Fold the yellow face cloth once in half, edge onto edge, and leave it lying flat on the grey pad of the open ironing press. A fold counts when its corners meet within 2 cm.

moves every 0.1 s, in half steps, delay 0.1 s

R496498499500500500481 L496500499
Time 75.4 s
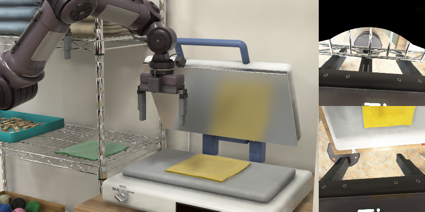C511 R500577595500600500586500448110e450495538 L414542674500600500586500449110e339482649

R493506511507504496500
R490520531517512488466
R489524538525516483500
R489522538528514480473
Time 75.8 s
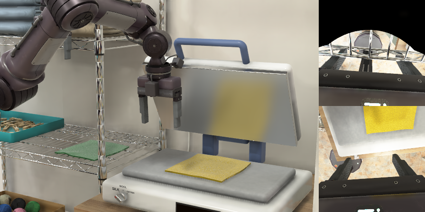C511 R499581600508599511582500442077e451501530 L414542674500600500586500449110e339482649

R488520534528510480500
R488516530528506480500
R490510522522504485500
R493504511510502492500
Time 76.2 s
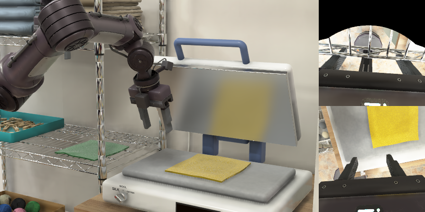C511 R498585607523593529578500437064e449510520 L414542674500600500586500449110e339482649

hold
hold
hold
hold
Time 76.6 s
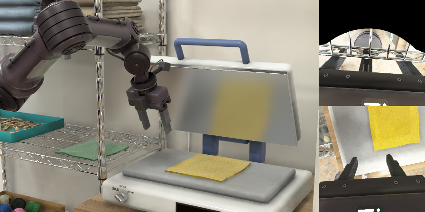C511 R498585607524593529578500437064e449510520 L414542675500600500586500449110e339482649

R495496497
R493494494
hold
hold
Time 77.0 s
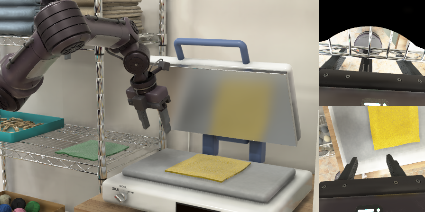C511 R497585607524593529578500437064e448510519 L414542674500600500586500449110e339482649

hold
R517512525503498497496
R538526548506496491492
R551540562507494489500
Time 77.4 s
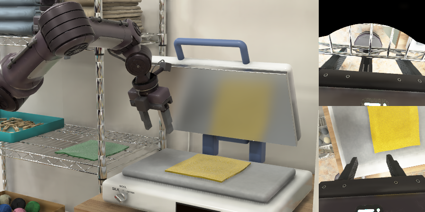C511 R501588612526591531579499439064e454513522 L414542674500600500586500449110e339482649

R554546567509494490488e561536544
R552550564509494490500
R549552561509494490495
R542552556509494490500
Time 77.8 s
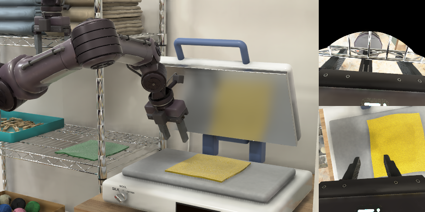C511 R514599627530587538582497442049e467523531 L414542674500600500586500449110e339482649

R538552548508494492500
R530544538506496493500e531560526
R519532523503498495500e519540521
R508514510e508520508
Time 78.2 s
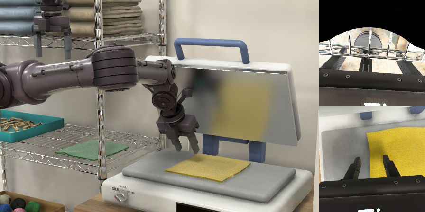C511 R522610635533584542583495445049e474535537 L414542674500600500586500449110e339482649

R500502502
hold
R495496497500500498500
R497496497
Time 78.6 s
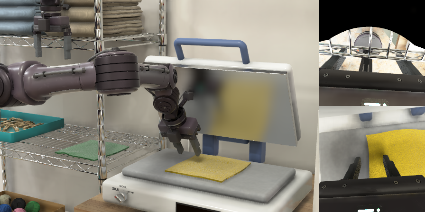C511 R522610636534584543583495445049e474536537 L414542674500600500586500449110e339482649

hold
hold
hold
R497500497
R497504497
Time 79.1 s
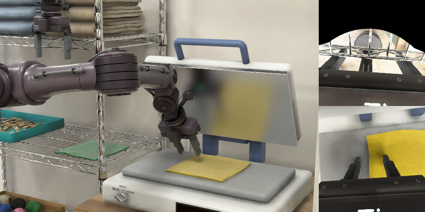C511 R522610636534584543583494445049e474536537 L414542674500600500586500449110e339482649

R497506495
R499506496
R499506498502500500500
R497506497
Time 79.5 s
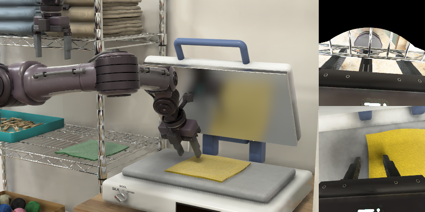C511 R523612636534584543583494445049e474537537 L414542674500600500586500449110e339482649

R495506497
R495506497
R495506497
R497504497
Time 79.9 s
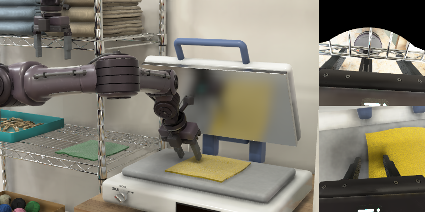C511 R522614636534584543583495445049e474538537 L414542674500600500586500449110e339482649

R497504497
R495506495
R495506495
hold
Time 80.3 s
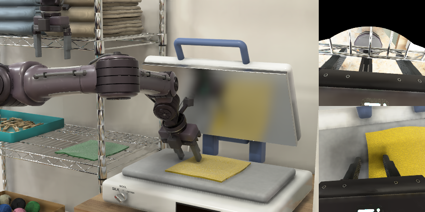C511 R522615636534583544583495445050e474538537 L414542674500600500586500449110e339482649

R497498497500500500500
hold
hold
hold
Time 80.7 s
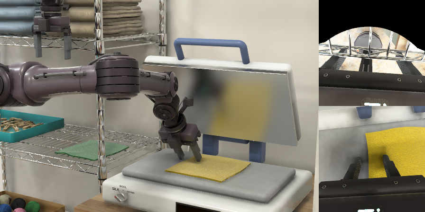C511 R523615636534583543583495445050e474538537 L414542674500600500586500449110e339482649

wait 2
R495500495500500502490
hold
R496500493498498501482
R498500491
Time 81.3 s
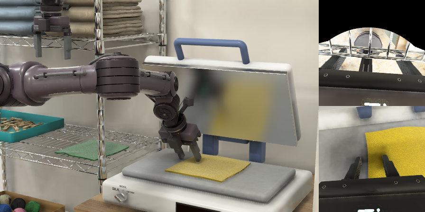C511 R523615636534584543583495445033e474538537 L414542674500600500586500449110e339482649

R500500492499500504490
R502500490501500504500
R506502491501500502490
R506502491501500502490
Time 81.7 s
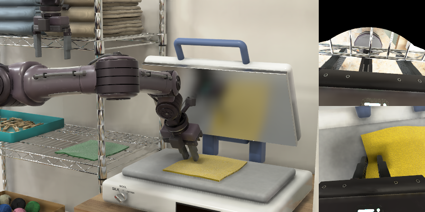C511 R524615635532584544584497446014e474539537 L414542674500600500586500449110e339482649

R505502489501500502493
R505504489500502502493
R504504491500502502500
R505504489501500502500
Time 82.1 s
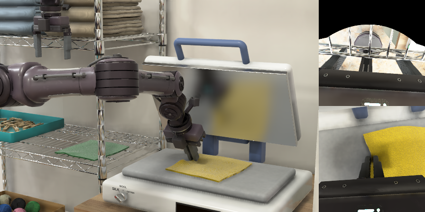C511 R526614634531584544584498445006e474540537 L414542674500600500586500449110e339482649

R505504489
R505504489500500502500
R505504487499500504500
hold
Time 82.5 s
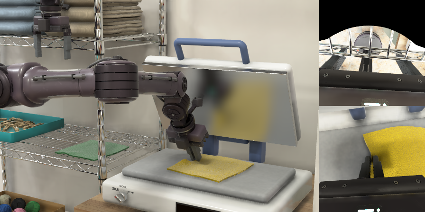C511 R527614633529584545584500446006e474540536 L414542674500600500586500449110e339482649

R498506491
hold
hold
R500478492500502500500
R507458487
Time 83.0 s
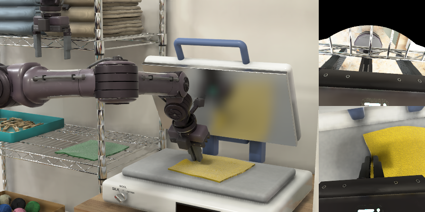C511 R528613632529584545584501445005e474539536 L414542674500600500586500449110e339482649

R519450482508502510495
R528454472513502522500
R537452468514500520500
R544454465509500513500e501486506
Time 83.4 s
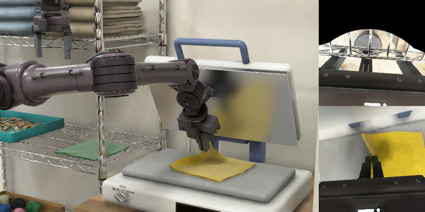C511 R535603628520583552582514445004e473536534 L414542674500600500586500449110e339482649

R550464463e503482513
R551480461
R546496464497500495500
R538506470494500490500
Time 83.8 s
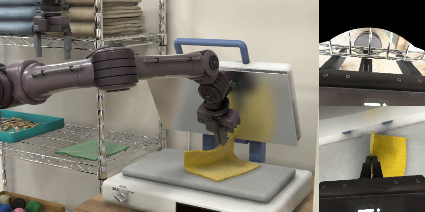C511 R547599620519583552582516445003e473532537 L414542674500600500586500449110e339482649

R519508482
hold
hold
hold
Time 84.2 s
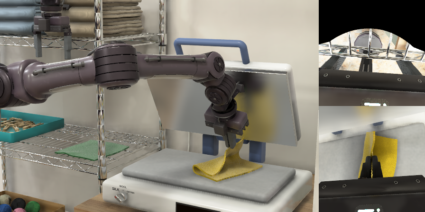C511 R550600618522584551582512445003e473532538 L414542674500600500586500449110e339482649

hold
hold
R493498496
R493498496
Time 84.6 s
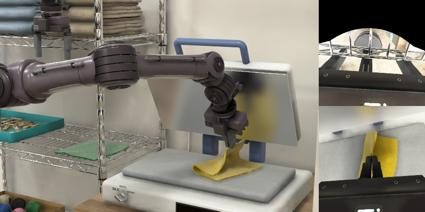C511 R550600618522584550582512445003e473532537 L414542674500600500586500449110e339482649

hold
hold
R508500485499502498500
R521504474499506496500
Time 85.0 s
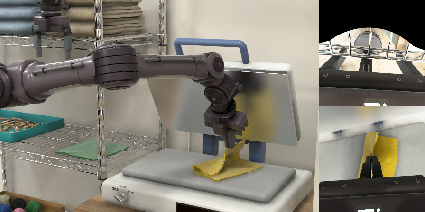C511 R551600617522584550582511444003e473532537 L414542674500600500586500449110e339482649

R524510469498510493500
R524516469496512493500
R519524472496516491500
R514530477494518490500
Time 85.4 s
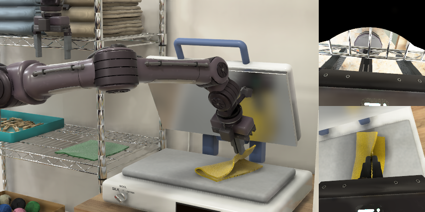C511 R557605611531584545577506436003e473535536 L414542674500600500586500449110e339482649

R506530483494514490500
R501528488496510493500
R498516493499506496500
hold
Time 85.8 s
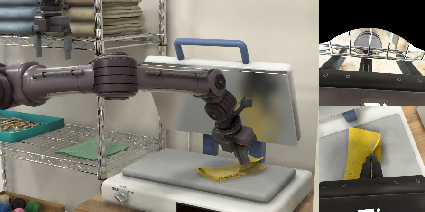C511 R559611608538583540572500431003e473538535 L414542674500600500586500449110e339482649

hold
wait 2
R493498496500502500521
hold
hold
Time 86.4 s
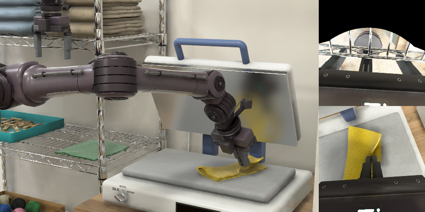C511 R559611608539583540571500430003e473537535 L414542674500600500586500449110e339482649

hold
hold
hold
hold
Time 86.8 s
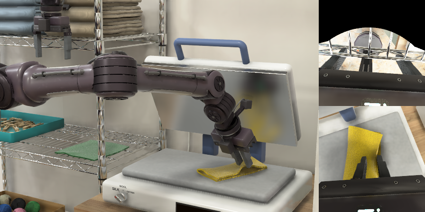C511 R559611608539583540571500430024e473537535 L414542674500600500586500449110e339482649

hold
hold
hold
R493486494498498500506
R488466489498500501500
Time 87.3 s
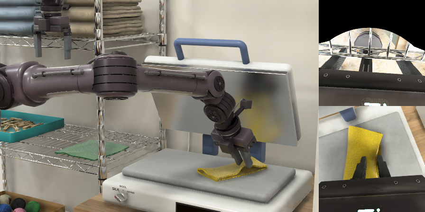C511 R559610608539583539572500430024e473537535 L414542674500600500586500449110e339482649

R476448482495500503517
R461434474492498506500
R446432470492496508514e475442486
R431438471492494508500
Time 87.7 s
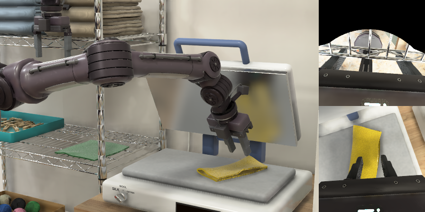C511 R552597604535587536572500431050e468526532 L414542674500600500586500449110e339482649

R420448474492490508507
R413458479492488508500
R408468481490486506504
R407476483492486506500
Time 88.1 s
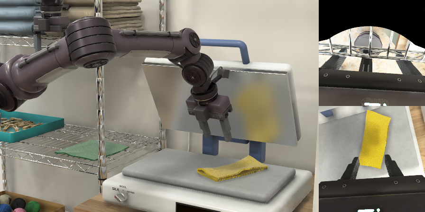C511 R531587598526591532579499438061e459516525 L414542674500600500586500449110e339482649

R413484487492486506503
R422492489493488504500
R446498493497492503500
R476498496
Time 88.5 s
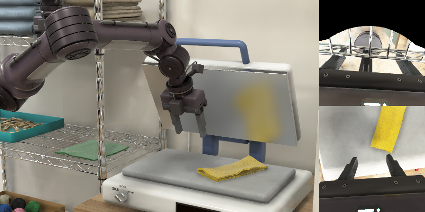C511 R518586597522593531583499444064e451513520 L414542674500600500586500449110e339482649

R494498501500498502500
hold
hold
hold
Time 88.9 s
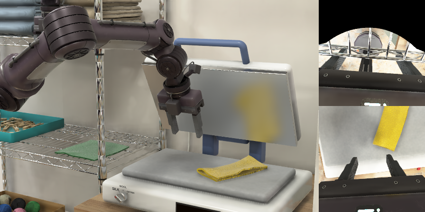C511 R518586597520593531583500444064e452513520 L414542674500600500586500449110e339482649

hold
R496496501
hold
hold
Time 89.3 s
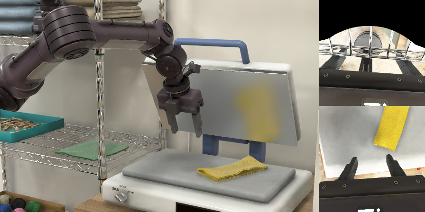C511 R517585597521593531583500445064e452513520 L414542674500600500586500449110e339482649

hold
hold
hold
hold
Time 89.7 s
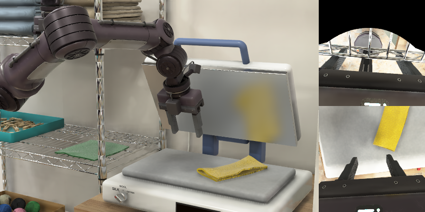C511 R518586597520593531583500445064e452513520 L414542674500600500586500449110e339482649

hold
hold
hold
hold
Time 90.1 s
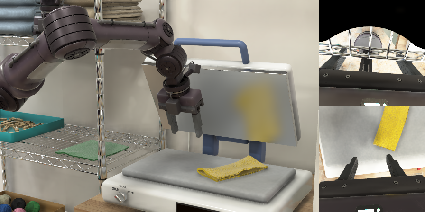C511 R517586597520593531583500445064e452513520 L414542674500600500586500449110e339482649

done
